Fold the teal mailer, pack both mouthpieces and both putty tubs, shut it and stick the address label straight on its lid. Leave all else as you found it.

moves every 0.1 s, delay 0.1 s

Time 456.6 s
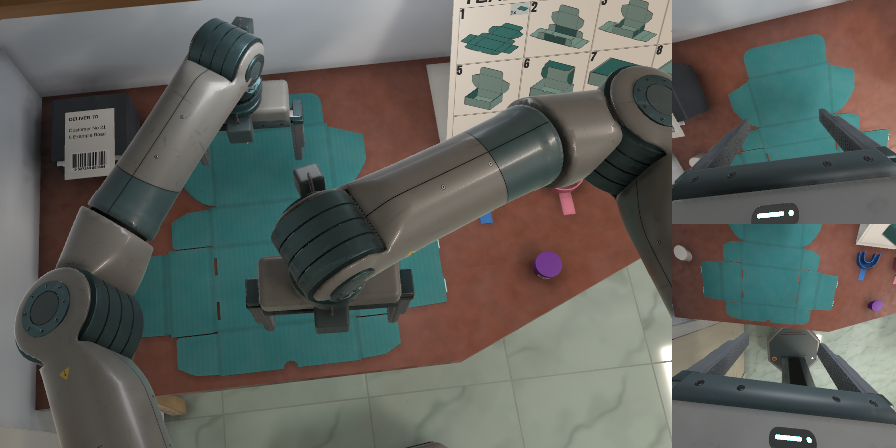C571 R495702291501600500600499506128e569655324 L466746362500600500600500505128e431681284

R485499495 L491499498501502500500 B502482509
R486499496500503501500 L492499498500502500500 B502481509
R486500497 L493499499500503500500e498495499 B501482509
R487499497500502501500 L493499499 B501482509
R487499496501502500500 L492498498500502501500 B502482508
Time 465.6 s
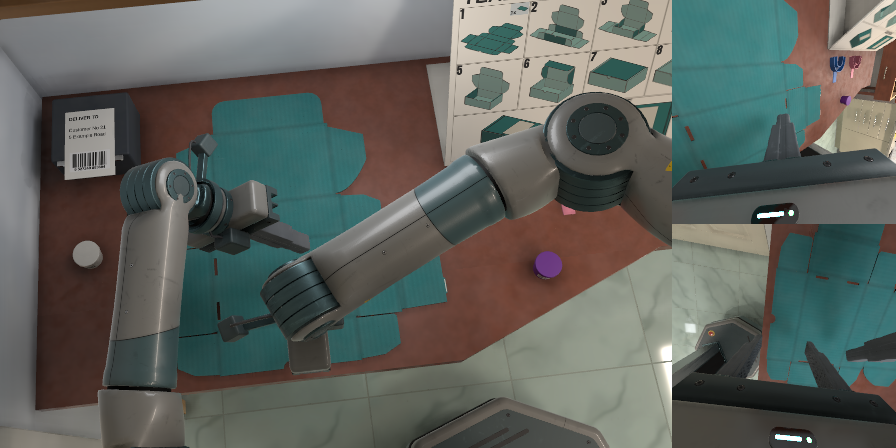C571 R487750294499600504490496599080e564668325 L485749328560580500579440514000e449696242

R501543499 L501542499499500499500
R500539500 L500538499
R500529500 L500528500
R501521500 L501522499
R501512500 L502517499e504504504
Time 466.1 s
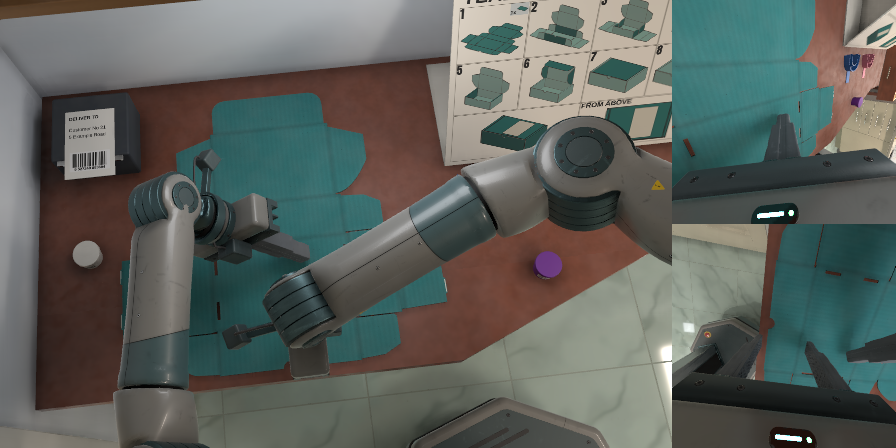C571 R487764294500600504489496599080e564676322 L485762328561579499578439514000e452701243

R501506500 L502515499
R501502503 L501510499
R501500507 L501509499500500501500
R500500511
R500499513
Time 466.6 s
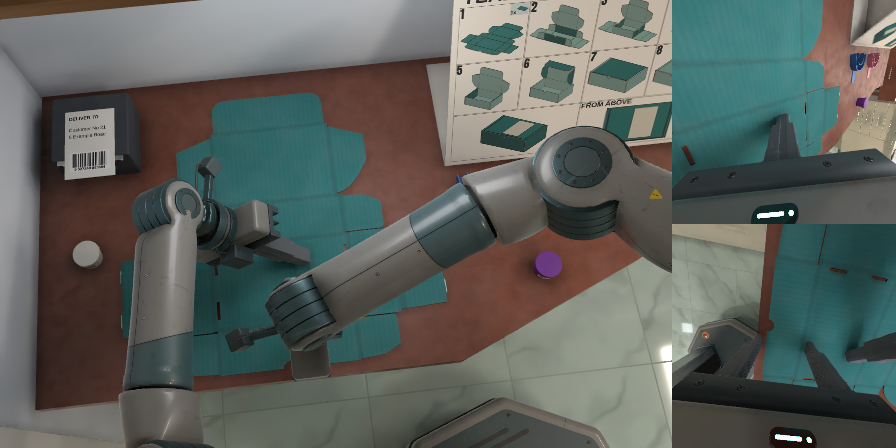C571 R487767295499600504489496599080e564678321 L485766328562579500578439514000e453702244

R500496509500500502500
R500493507500500504500
R500491507500500509500e518501519
R500490507499500514500
R501488507499500517500
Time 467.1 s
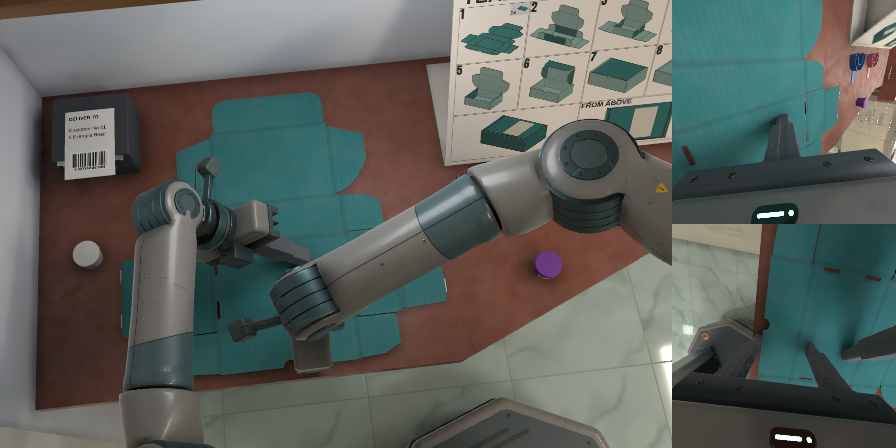C571 R486766297496600503489496599081e566677324 L485766328562579500578439513000e453702244

R501487503498499518500
R500485503499499516500
R500484504501499512500
R500483504503500507500
R500483505506500504490
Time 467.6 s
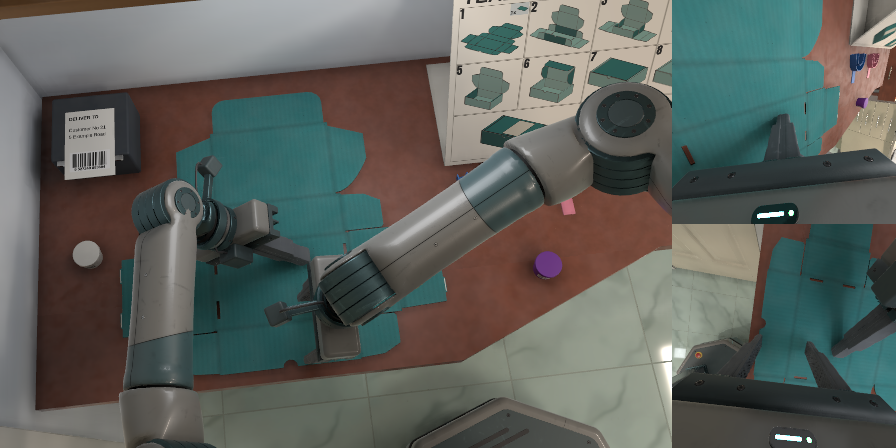C571 R486761299474597502489495599080e578678335 L485766328562579500578439514000e453702244

R500483503508500502500
R500483504511500502471
R500484508513500503500
R499487515514499505485
R499493523514498507500
